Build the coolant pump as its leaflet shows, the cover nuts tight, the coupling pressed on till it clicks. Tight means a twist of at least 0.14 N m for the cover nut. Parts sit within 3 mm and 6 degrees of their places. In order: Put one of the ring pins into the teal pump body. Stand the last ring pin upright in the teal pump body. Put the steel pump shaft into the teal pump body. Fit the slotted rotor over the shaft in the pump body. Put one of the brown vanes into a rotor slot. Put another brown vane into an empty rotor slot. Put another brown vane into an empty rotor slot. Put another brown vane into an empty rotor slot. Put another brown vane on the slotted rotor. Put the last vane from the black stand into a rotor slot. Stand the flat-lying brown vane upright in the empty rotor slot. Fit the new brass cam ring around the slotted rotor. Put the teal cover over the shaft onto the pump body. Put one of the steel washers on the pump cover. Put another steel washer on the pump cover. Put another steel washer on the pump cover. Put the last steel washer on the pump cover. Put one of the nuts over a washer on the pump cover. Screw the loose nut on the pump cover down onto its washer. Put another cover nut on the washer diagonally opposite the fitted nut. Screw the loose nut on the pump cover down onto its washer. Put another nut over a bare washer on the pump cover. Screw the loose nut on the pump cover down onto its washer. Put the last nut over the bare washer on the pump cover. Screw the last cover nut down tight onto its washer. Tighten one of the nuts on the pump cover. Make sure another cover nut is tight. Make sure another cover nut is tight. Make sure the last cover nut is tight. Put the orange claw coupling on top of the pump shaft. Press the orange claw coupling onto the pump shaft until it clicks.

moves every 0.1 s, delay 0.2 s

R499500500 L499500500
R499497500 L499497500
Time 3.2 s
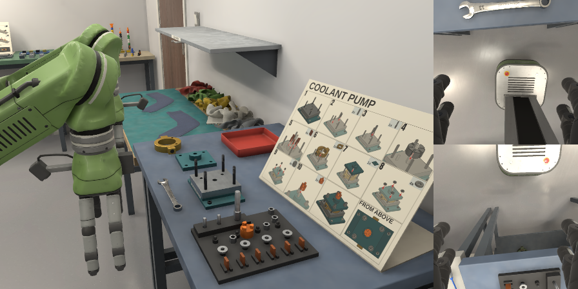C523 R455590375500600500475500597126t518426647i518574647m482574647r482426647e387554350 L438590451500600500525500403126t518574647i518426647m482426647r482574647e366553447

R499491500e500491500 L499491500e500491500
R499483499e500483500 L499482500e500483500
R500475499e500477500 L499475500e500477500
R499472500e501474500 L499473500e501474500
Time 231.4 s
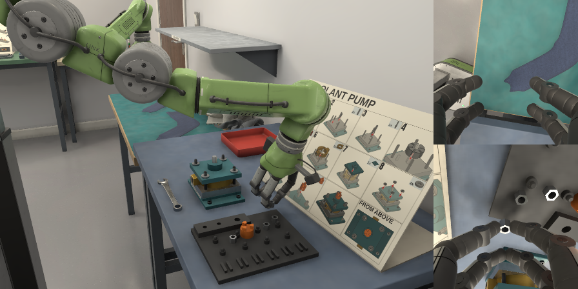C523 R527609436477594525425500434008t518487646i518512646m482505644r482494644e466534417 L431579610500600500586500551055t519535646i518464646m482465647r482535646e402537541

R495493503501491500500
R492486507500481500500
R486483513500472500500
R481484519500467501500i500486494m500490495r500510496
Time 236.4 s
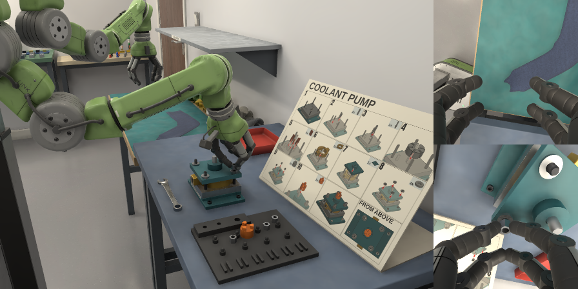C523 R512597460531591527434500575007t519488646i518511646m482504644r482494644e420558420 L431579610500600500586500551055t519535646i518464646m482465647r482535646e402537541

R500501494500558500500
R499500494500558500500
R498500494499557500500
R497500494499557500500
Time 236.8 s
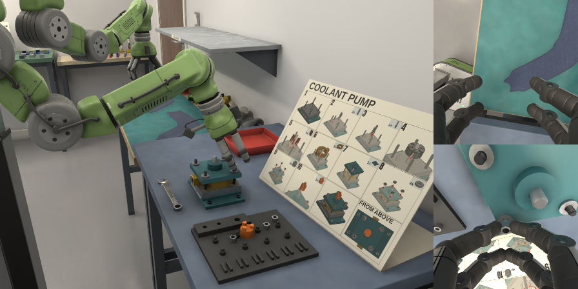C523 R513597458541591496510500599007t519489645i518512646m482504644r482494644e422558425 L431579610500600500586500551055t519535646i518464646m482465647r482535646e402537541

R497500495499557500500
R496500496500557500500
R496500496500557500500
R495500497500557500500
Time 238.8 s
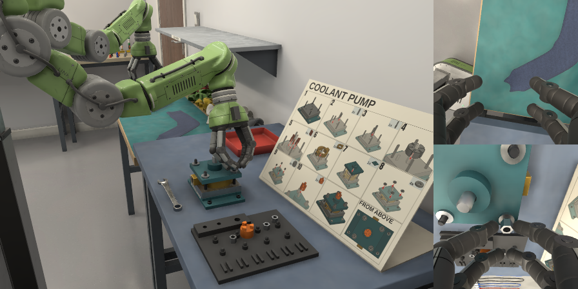C523 R512598455524592468580500560017t519484646i518517646m482509645r482490644e431554432 L431579610500600500586500551055t519535646i518464646m482465647r482535646e402537541

R502499502500443501500t500499501m500507502r500494502
R501500504501443501500t500498501m500506502
R500500504501443501500m500504501r500497501
R498499504501443500500
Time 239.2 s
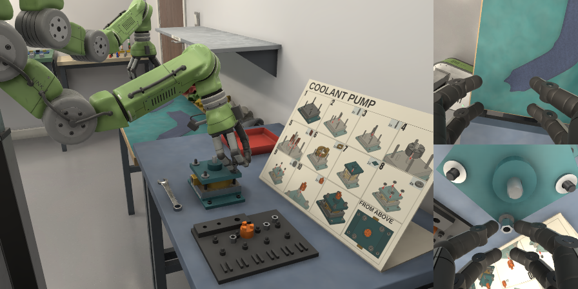C523 R513597457537593496510501600017t519484646i518517646m482514646r482485646e423558424 L431579610500600500586500551055t519535646i518464646m482465647r482535646e402537541

R497499503501443500500r500499500
R496499502500443500500m500501500
R496500502500443500500
R496499501500442499500
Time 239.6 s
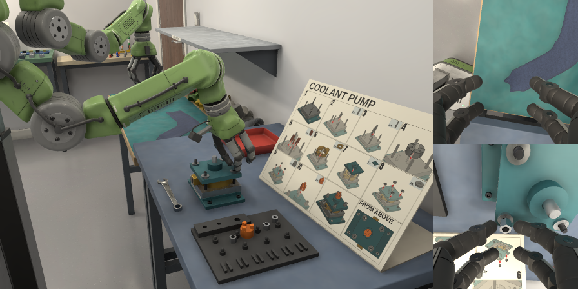C523 R512597460528593525434500575018t519483647i518517646m482517646r482483646e425557421 L431579610500600500586500551055t519535646i518464646m482465647r482535646e402537541

R495499500501442500500
R494499499501442500500
R494499499500442500500
R495499497500443499500
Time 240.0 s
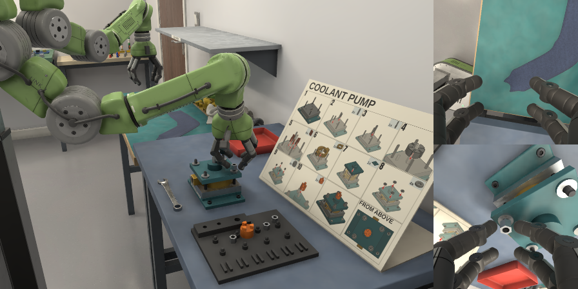C523 R510597461501593538400500503019t519483647i518517646m482518646r482483646e437552422 L431579610500600500586500551055t519535646i518464646m482465647r482535646e402537541

R495499497500443500500
R495499496500442500500
R496498496500442500500
R497499495500443499500
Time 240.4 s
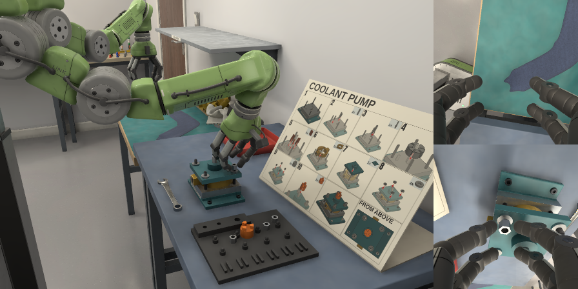C523 R507598460473593526430500429019t519483647i518517646m482518646r482483646e450541426 L431579610500600500586500551055t519535646i518464646m482465647r482535646e402537541

R498499494500443499500
R498499494500442500500
R499499494500446500500
R500499496500465500500e501486512
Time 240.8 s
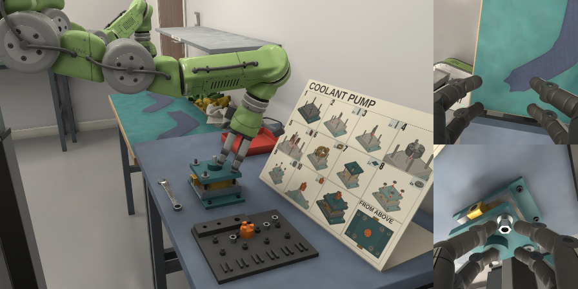C523 R506597458463593499504500400019t519483647i518517646m482518646r482483646e457529434 L431579610500600500586500551055t519535646i518464646m482465647r482535646e402537541

Re500491504
hold
R499500498
Rt499503500i500498500m500498500r500502500
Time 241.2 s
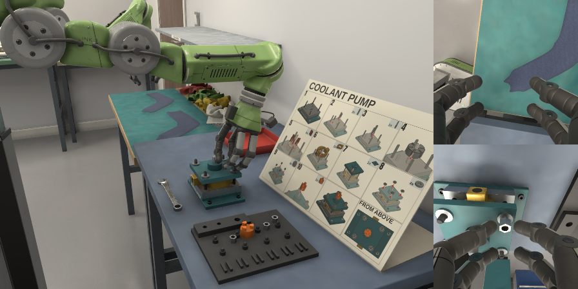C523 R506597456466593483544500410019t519483647i518517646m482518646r482483646e457526437 L431579610500600500586500551055t519535646i518464646m482465647r482535646e402537541

Rt499505500i500496500m500495500r500504500
R498499499500502500500
R498499500500508500500t500501499i500496500m500495500r500504500
R498500500500516500500t500503499i500498499m500497499r500502499
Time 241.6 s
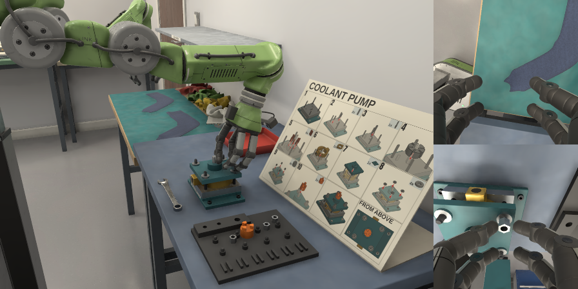C523 R507597456466593484544500410014t518486647i518515646m482515647r482485646e457526437 L431579610500600500586500551055t519535646i518464646m482465647r482535646e402537541

R499500500500526500500t500508496i500491496m500491496r500509496
R499500501500535500500t500514494i500483492m500484492r500516492
R499499502500545499500t500516492i500480490m500481490r500519490
R500499503500553499500i500480491r500514493
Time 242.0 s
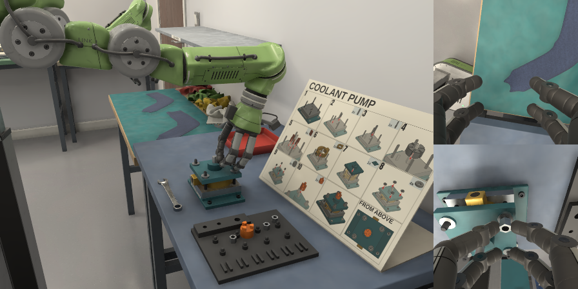C523 R506597457463593493517500401009t518487646i518512645m482508644r482491644e458529434 L431579610500600500586500551055t519535646i518464646m482465647r482535646e402537541

R501499503501556500500t501516493r500514494
R502499502501557500500
R503499501500558500500i500479490m500486493r500514493
R503499501500558500500i500480491r500513494
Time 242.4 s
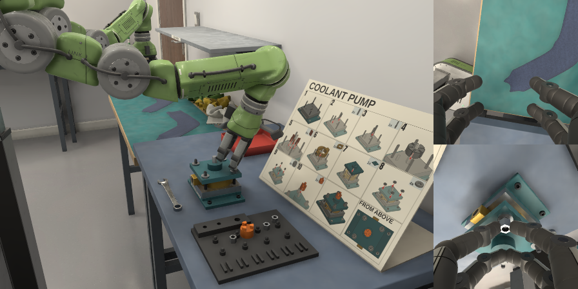C523 R507597460468593520446500416007t518488646i518512645m482505643r482494643e450540426 L431579610500600500586500551055t519535646i518464646m482465647r482535646e402537541

R504500500500558500500t500515493i500482491m500488494r500512494
R504500499500557500500t500514494i500483492m500489495r500510495
R504500498500558500500t500512495i500484493m500490496r500509496
R504500497500558499500i500485493m500491496r500508496
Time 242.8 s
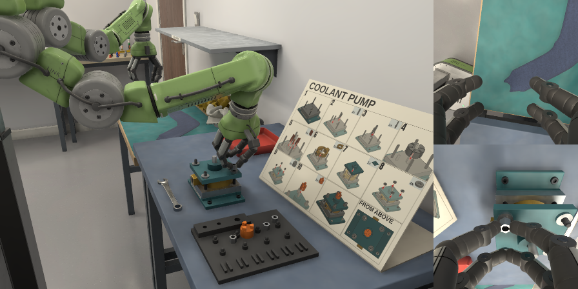C523 R509597462493593536402500482007t518488646i518512645m482505643r482494643e437551422 L431579610500600500586500551055t519535646i518464646m482465647r482535646e402537541

R503499496500558499500t500511495i500486494m500492496r500508497
R503500495500557500500i500487494r500507497
R502500495501557500500t500510496i500487495m500494497r500506498
R501500494500558499500t500509496i500488495r500505497
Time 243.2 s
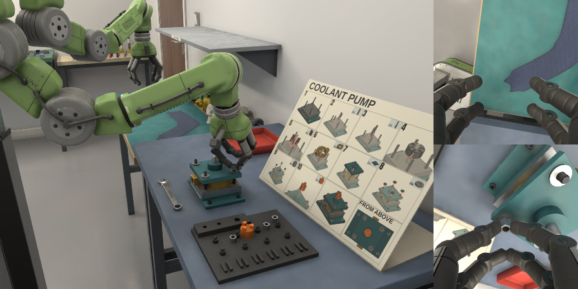C523 R512597461522593530420500560008t518488646i518512646m482506643r482494643e425557421 L431579610500600500586500551055t519535646i518464646m482465647r482535646e402537541

R500500494500558499500
R500500494500557500500t500508497m500495498r500505498
R499500494500557500500
R498500494500557500500
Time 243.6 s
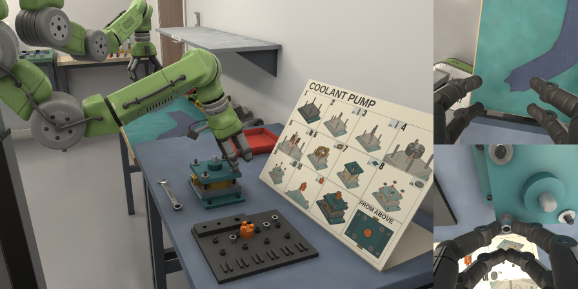C523 R513597458537593504490500599008t518489646i518513646m482506643r482494643e423557424 L431579610500600500586500551055t519535646i518464646m482465647r482535646e402537541

R497500494500557500500
R497500495500557500500t501507497i500489496r500504498
R496500496500557500500m500496498
R495499496500557500500t500506497i500490496m500497498r500503498
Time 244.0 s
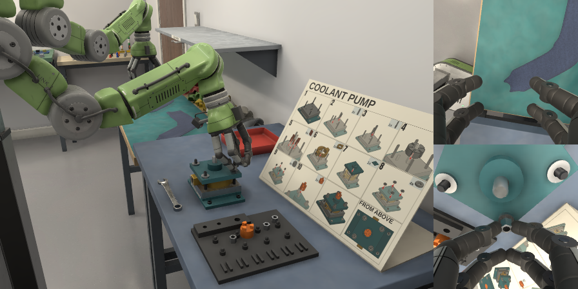C523 R512598455528593476566500575008t518489646i518513646m482506644r482494644e431554432 L431579610500600500586500551055t519535646i518464646m482465647r482535646e402537541

R495499497500557501500r500503499
R495500498500553501500i500489496
R497499498500534500500t500509497i500487495m500494498r500506498
R498499498500513500500t500511495i500485494m500491496r500508496
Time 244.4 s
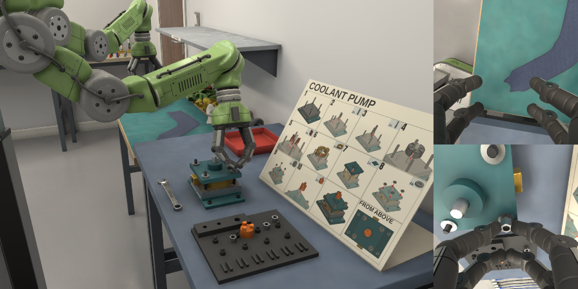C523 R510598454501593463600500503009t518488646i518513645m482506643r482493643e444546439 L431579610500600500586500551055t519535646i518464646m482465647r482535646e402537541

Rt500512495r500509496
Ri500487494r500508496
Rt500508497i500490496m500494498r500505498
Rt500503499i500496499m500498499r500502499
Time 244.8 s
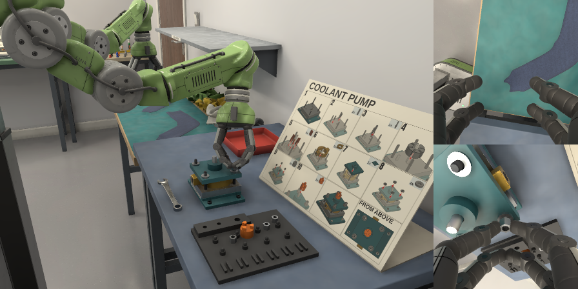C523 R509598454493593463598500482008t518488646i518512645m482506643r482494643e446545439 L431579610500600500586500551055t519535646i518464646m482465647r482535646e402537541

R500499498501497500500t500499500i500500499m500501500r500499500
R500500498501492500500t500498500i500501500m500501500r500499500
R500500498500486499500t500498500i500502500m500502500r500498500
R501499499500475499500t500498500i500502500m500502500r500498500
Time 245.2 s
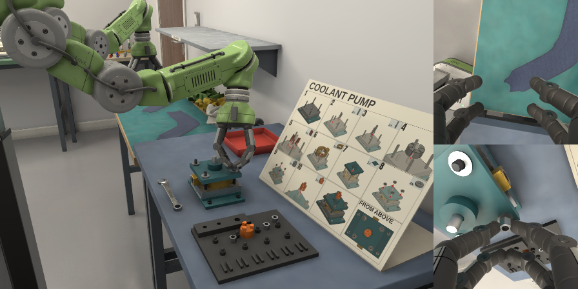C523 R509598454495593463599501487011t518486647i518513645m482507644r482493644e446546439 L431579610500600500586500551055t519535646i518464646m482465647r482535646e402537541

R502499499500465500500t500497500i500503500m500503500r500497500
R503499500500454500500i500502500m500504500r500496500
R503500501500447500500m500506502r500494502
R503500502500443500500i500501501m500506502r500494502
